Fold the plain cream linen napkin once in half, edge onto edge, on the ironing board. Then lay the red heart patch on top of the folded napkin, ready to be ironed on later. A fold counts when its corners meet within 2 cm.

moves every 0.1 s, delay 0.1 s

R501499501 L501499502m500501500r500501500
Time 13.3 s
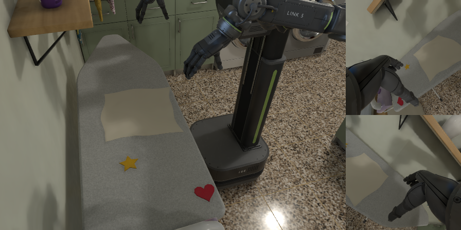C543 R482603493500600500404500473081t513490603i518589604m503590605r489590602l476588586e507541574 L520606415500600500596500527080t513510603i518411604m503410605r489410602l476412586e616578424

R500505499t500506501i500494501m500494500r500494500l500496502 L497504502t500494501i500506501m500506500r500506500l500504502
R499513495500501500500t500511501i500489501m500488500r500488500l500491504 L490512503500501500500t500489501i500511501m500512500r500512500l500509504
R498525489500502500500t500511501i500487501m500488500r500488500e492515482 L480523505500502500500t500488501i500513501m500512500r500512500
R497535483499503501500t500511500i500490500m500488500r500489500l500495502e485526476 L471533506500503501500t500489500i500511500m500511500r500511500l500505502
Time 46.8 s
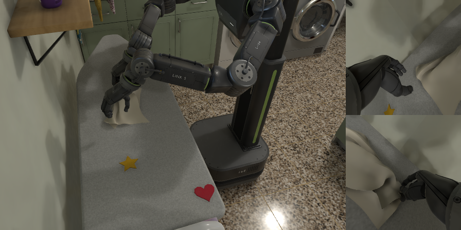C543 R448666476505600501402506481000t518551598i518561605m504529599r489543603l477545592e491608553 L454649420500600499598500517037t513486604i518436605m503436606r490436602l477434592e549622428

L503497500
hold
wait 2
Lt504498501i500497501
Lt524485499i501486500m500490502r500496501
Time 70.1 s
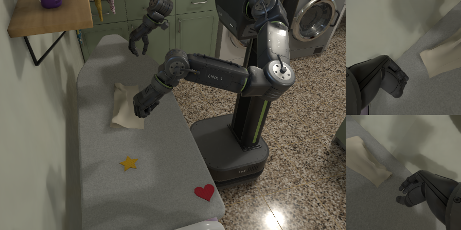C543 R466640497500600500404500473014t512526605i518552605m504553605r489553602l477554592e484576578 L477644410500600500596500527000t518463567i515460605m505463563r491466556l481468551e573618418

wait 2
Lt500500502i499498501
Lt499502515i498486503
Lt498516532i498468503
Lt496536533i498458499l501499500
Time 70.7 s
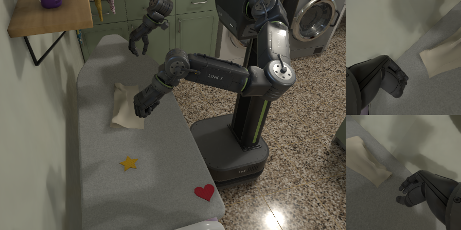C543 R466640497500600500404500473014t512526605i518552605m504553605r489553602l477554592e484576578 L478644410500600500596500527000t517463572i514456606m505463563r491466556l481468551e573617418

Lt496544519i500465496
Lt498529506
Lt499515499
Lt500506499
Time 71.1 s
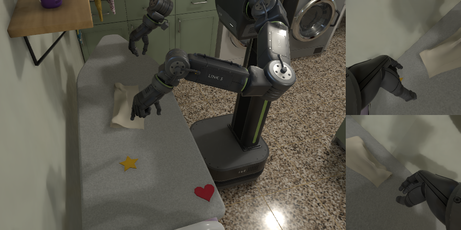C543 R466640497500600500404500473014t512526605i518552605m504553605r489553602l477554592e484576578 L478644410500600500596500527053t513505605i513414605m505463563r491466556l482467551e573617418

hold
L505500496500497500500t500494500i500506501
L513501488500492500500t500489497i500511497
L525503476500487500500t500490496i500512493
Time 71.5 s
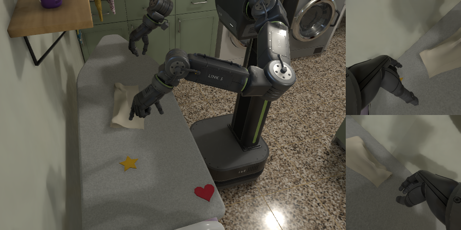C543 R466640497500600500404500473014t512526605i518552605m504553605r489553602l477554592e484576578 L478644409500600500596500528057t513508604i513413605m505463563r491466556l482467551e573617418

L537505464499484500500t500494494i500505493
L545506456499483500500t500497495i500501496
L549507452500483500500t500491498i500507500m500500499r500500499l500500499
L550507451500483500500t500499498i500501498
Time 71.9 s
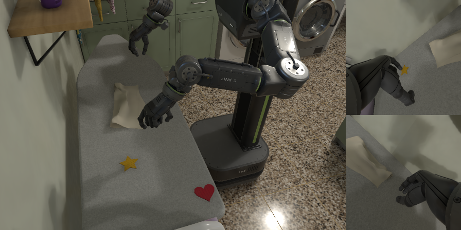C543 R466640497500600500404500473014t512526605i518552605m504553605r489553602l477554592e484576578 L488646399500600500590500543040t513497598i513425599m505463563r491466556l482467551e583613416

L550507450500483500500
L550507450500482499500
L550507450500482499500m500500501r500500501
L551507450500482499500
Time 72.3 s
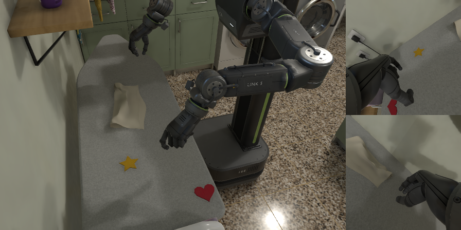C543 R466640497500600500404500473014t512526605i518552605m504553605r489553602l477554592e484576578 L503649382500600500581500559038t513495596i513426597m505463562r491466555l482467550e595603415

L551507450499483500500
L546506455499485500500
L538504463499488500500
L526502475
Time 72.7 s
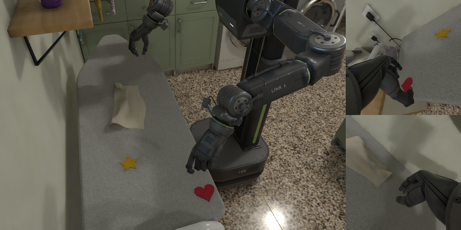C543 R466640497500600500404500473014t512526605i518552605m504553605r489553602l477554592e484576578 L519652365500600501568499574038t513495596i513426597m505463563r491466556l482467550e601594416

L515501487
hold
L503499500500499499500
hold
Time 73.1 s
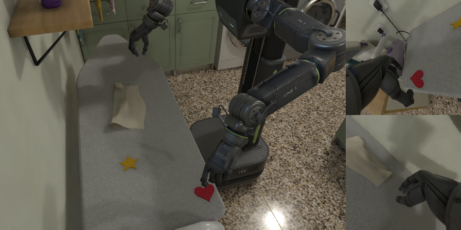C543 R466640497500600500404500473014t512526605i518552605m504553605r489553602l477554592e484576578 L525653359500600500563500578038t513495596i513426597m505463563r491466556l482467550e602592417

hold
hold
L498509501
L496519501
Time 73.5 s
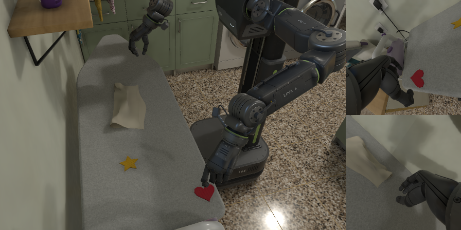C543 R466640497500600500404500473014t512526605i518552605m504553605r489553602l477554592e484576578 L526653359501600501562499578038t513495596i513426597m505463563r491466556l482467550e602592417

L495528500500499501500
L495530500
L495528500
L497524501
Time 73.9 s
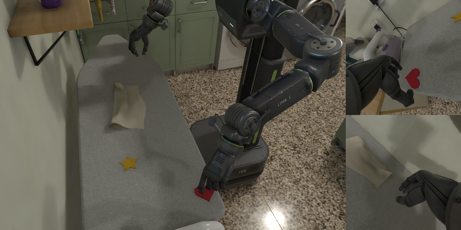C543 R466641497500600500404500473014t512526605i518552605m504553605r489553602l477554592e484576578 L524661358500600501562499578038t513495596i513426597m505463563r491466556l482467550e600597416

L498520501
L499517502
L500512501
L500508501
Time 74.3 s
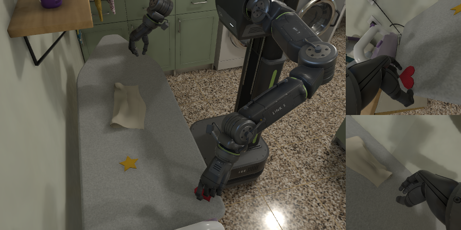C543 R466640497500600500404500473014t512526605i518552605m504553605r489553602l477554592e484576578 L523668358500600501562499579038t513495596i513426597m505463563r491466556l482467550e598602416

L500504501
L501502502
hold
Li500500501
Lt500501501i500500501
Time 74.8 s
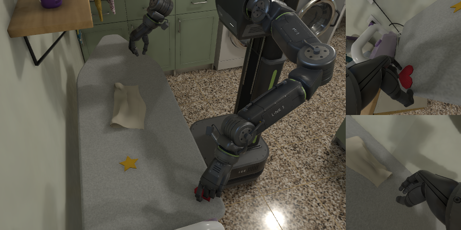C543 R466640498500600500404500473014t512526605i518552605m504553605r489553602l477554592e484576578 L523670358500600500562500579038t513495596i513426597m505463563r491466556l482467550e597603416

hold
Lt500496496i500505495
L501504501t500496495
Lt500495496i500505496
L501501501t500495498i500504499
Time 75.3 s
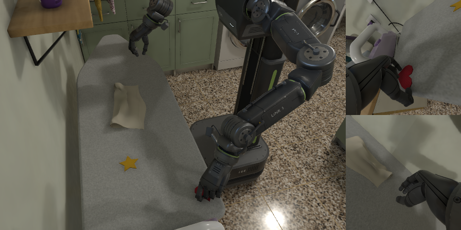C543 R466641497500600500404500473014t512526605i518552605m504553605r489553602l477554592e484576578 L523671358500600501562499579032t513492592i513430592m505463563r491466556l482467550e597603416

L501500502t500498500i500501500m500500499r500500499
Lt500496500i500504500m500500498r500500498l501500499
Lm500500497r500500497l501500498
Lm500500497
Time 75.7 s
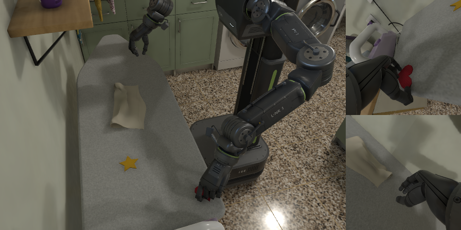C543 R466640498500600500404500473014t512526605i518552605m504553605r489553602l477554592e484576578 L523671358500600501562500579030t512490591i513431592m505463561r491466554l482467549e597603416

Lm500500497r500500498l500500498
Lr500499498
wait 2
L500496501
L500491502
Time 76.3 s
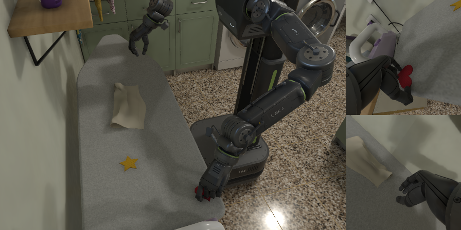C543 R466640497500600500404500473014t512526605i518552605m504553605r489553602l477554592e484576578 L523671358500600501562500579030t512490591i513431592m505463558r492465551l482467547e597603416

L500483502t501495500i501505499m500500499r500500499l500499499
L499475504t501494499i501506498m500500498r500500498
L496469508m500500498l500499498
L492466513t500493499i501507498m500500498r500499498
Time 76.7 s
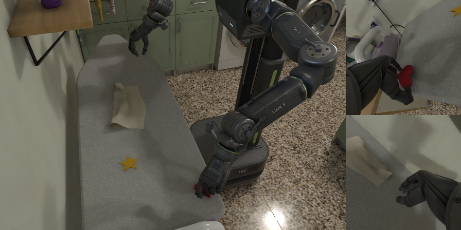C543 R466640497500600500404500473014t512526605i518552605m504553605r489553602l477554592e484576578 L522666358500600501562499579029t513490592i513432592m505463556r492465550l482466546e598601416

L483469523500501500500t500491498i501509498m500500498l500499498
L475475533r500499498
L467483542500502500500
L463491549i501509497m500499499
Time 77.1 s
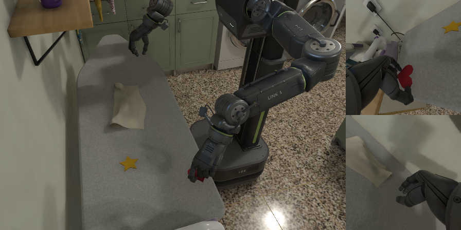C543 R466640497500600500404500473014t512526605i518552605m504553605r489553602l477554592e484576578 L517656366500600500562499578029t513489592i513432592m505463554r492464548l481465544e599599416

L460495553
L459497554500501500500e476529499
L458497554500502500500e470531500
L458498554
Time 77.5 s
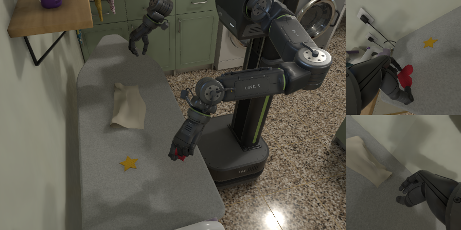C543 R466640497500600500404500473014t512526605i518552605m504553605r489553602l477554592e484576578 L504655383501600500563499577030t513489592i513432592m505462554r492464548l481465543e594605415

L458498555
L458497555500501500500e458529506
L458497555500502500500e456518506
L458497555e454508506
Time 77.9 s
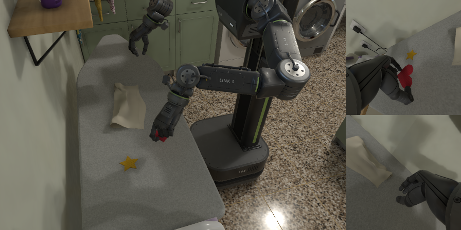C543 R466640497500600500404500473014t512526605i518552605m504553605r489553602l477554592e484576578 L490655400501600501565499576030t513489592i513432592m505462553r492464548l481465543e583615416

L458498554500502500500e453498506
L458498554e452487506
L459501553e451483508
L461505551500502501500e452484511
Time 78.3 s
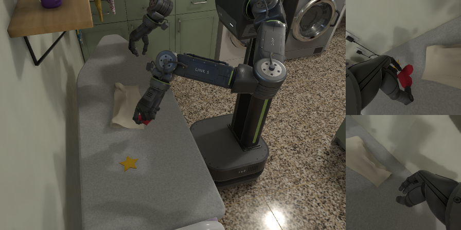C543 R466640497500600500404500473014t512526605i518552605m504553605r489553602l477554592e484576578 L476655418501600501566499575030t513489592i513431592m505462553r492464548l481465543e568616419

L467513544e458487512
L474519535e465491512
L482521524e474493510
L489518516500500500500e481496508
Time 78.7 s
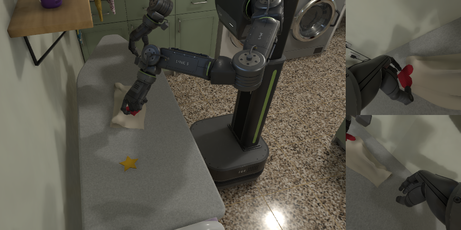C543 R466641497500600500404500473014t512526605i518552605m504553605r489553602l477554592e484576578 L465659432501600501567499574030t513489592i513431592m505462553r492464548l481465543e554611422

L495511509e488496505
L498505505
hold
hold
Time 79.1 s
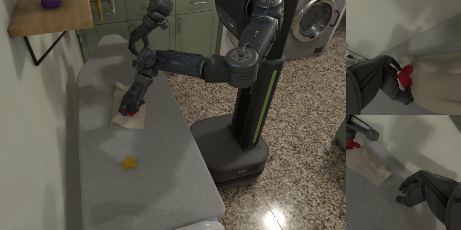C543 R466640497500600500404500473014t512526605i518552605m504553605r489553602l477554592e484576578 L463663435501600501567499574030t513489592i513431592m505462553r492464548l481465543e549610424

hold
L501503501
L502508501t499491498m500500499r500500499l500500499e498500501
L502511501e498499501
L502511500e497498501
L502509500e497498501
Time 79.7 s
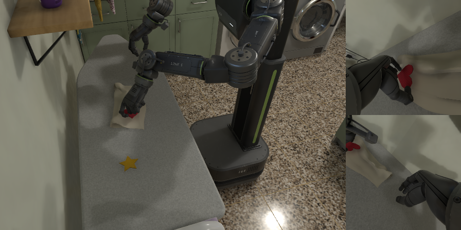C543 R466640497500600500404500473014t512526605i518552605m504553605r489553602l477554592e484576578 L463666435501600501567499574030t513489592i513431592m505462553r492464547l481465543e549610424

L502507500e498501501
hold
hold
hold
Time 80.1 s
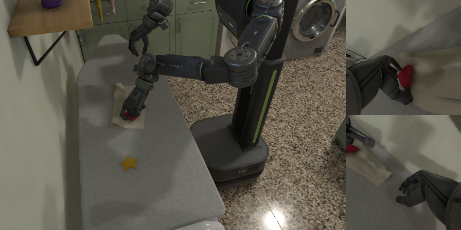C543 R466640497500600500404500473014t512526605i518552605m504553605r489553602l477554592e484576578 L463668434501600501567499574030t513489592i513431592m505462553r492464547l481465542e549610424

hold
Lt500496499i501505499
Lt501500500i500501500
Lt500501500i500499500
Lt499502500i500498501
Lt499503501i500497502
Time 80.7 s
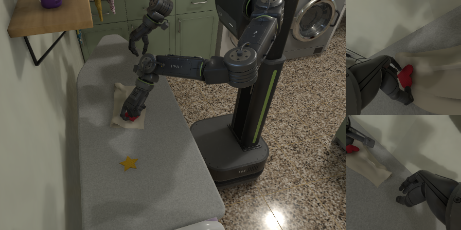C543 R466640497500600500404500473014t512526605i518552605m504553605r489553602l477554592e484576578 L464669434501600501567499574031t513490592i513431592m505462553r492464547l481465542e549610424

Lt500507506i500493507m500501504r500502502l500500501
Lt500505505i500495505m500502506r500502505l501502504
Lm500501506r500501504l501503504
Lt500501501i500500501m500500505r500500503l501501504
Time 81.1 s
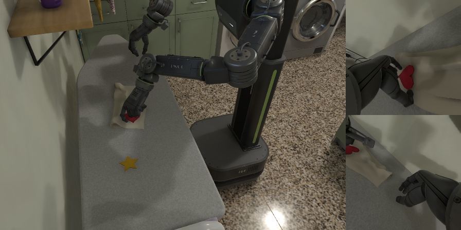C543 R466640497500600500404500473014t512526605i518552605m504553605r489553602l477554592e484576578 L464669434501600501567499574039t512496597i513424598m505464557r492466550l482466545e549610424

Lm500499504l500500503
Lr500500502
L501498502
L501496502r500500502l500500501
L501494501r500500502
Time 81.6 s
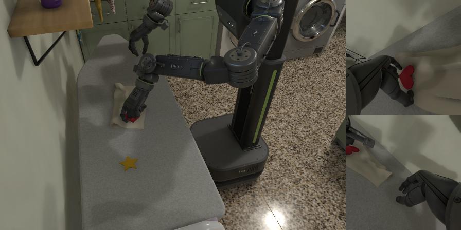C543 R466640497500600500404500473014t512526605i518552605m504553605r489553602l477554592e484576578 L464669434501600501567499574040t512497597i513424599m505463562r492466553l482467549e549610424

L501490501l501500501
L501485501r500500501
L502477500e501489498
L504469499e503477496
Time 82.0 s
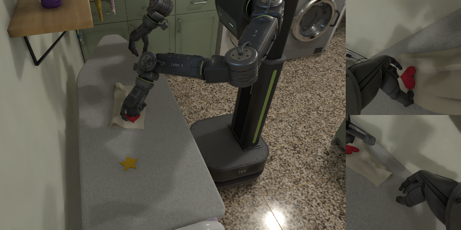C543 R466640497500600500404500473014t512526605i518552605m504553605r489553602l477554592e484576578 L464666434501600501567499574040t512497597i513424599m505463562r492466555l482467550e549609424

L510460494e508467493
Re499503500 L517453489e516460491
L526451482e527459489
L534454476e537461488
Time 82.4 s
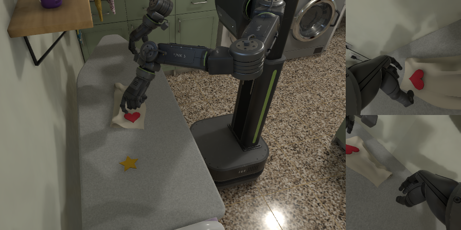C543 R466641497500600500404500473014t512526605i518552605m504553605r489553602l477554592e484576578 L466655432500600501567499574040t512497597i513424599m505463562r492466555l482467550e552600422

L540459472e543474488
L543463469e547485489
L541468471
L535474476
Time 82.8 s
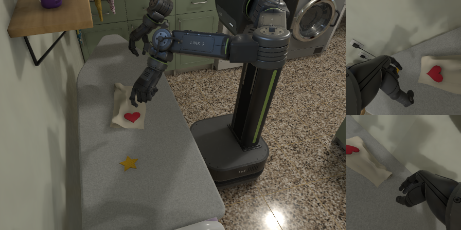C543 R466640497500600500404500473014t512526605i518552605m504553605r489553602l477554592e484577578 L477641423500600501567499574040t512497597i513424599m505463562r492466555l482467550e566590417

L525482484
L514489491
hold
hold
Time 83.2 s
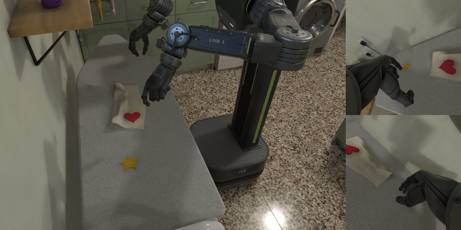C543 R466640497500600500404500473014t512526605i518552605m504553605r489553602l477554592e484577578 L486634417500600501567499574040t512497597i513424599m505463562r492466555l482467550e576590415

hold
hold
hold
hold
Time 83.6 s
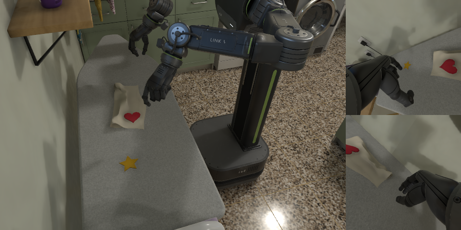C543 R466641497500600500404500473014t512526605i518552605m504553605r489553602l477554592e484577578 L487634416501600501567499574040t512497597i513424599m505463562r492466555l482467550e577590415

hold
hold
hold
hold
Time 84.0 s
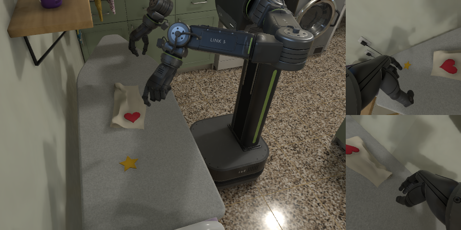C543 R466640497500600500404500473014t512526605i518552605m504553605r489553602l477554592e484577578 L487634416501600501567499574040t512497597i513424599m505463562r492466555l482467550e577590415

done
